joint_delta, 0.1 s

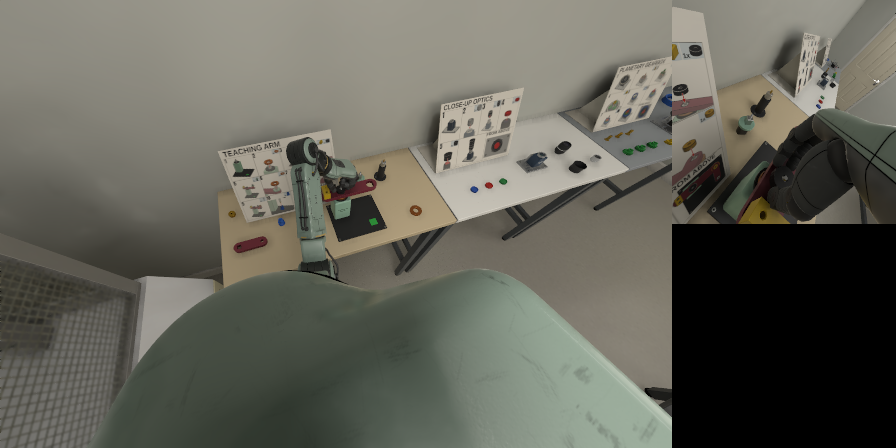R joints 27 24 103 -38 -109 54, 524 -352 173, 1 -1 -100, -16 -99 1, 30, tips 18 31 148, 31 77 150, 7 84 150, -13 52 68. Torso joints 726. Base. Head -34 60. Camera 85 -37 830, 41 -28 -87, -56 -83 0

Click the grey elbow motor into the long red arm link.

R499500500499500501508t501496500i500504500m500503500r500500500 B500500500 E501500
